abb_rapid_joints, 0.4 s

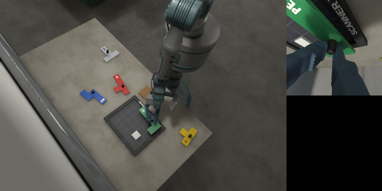R joints -21 56 122 -22 -36 4, 532 248 66, 46 41 -79, -63 77 3, 15. Torso joints 334. Base. Camera 878 430 1103, -35 -29 -89, -74 67 7
MoveAbsJ [-20.8,55.7,122.2,-21.5,-36.3,3.7], vmax, fine, tool0;
g_MoveTo 14.5;
Set_torso [333.9];
Set_base [0.0,0.0,0.0];

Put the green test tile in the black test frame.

MoveAbsJ [-20.7,57.9,121.3,-20.9,-37.8,2.8], vmax, fine, tool0;
g_MoveTo 0.0;
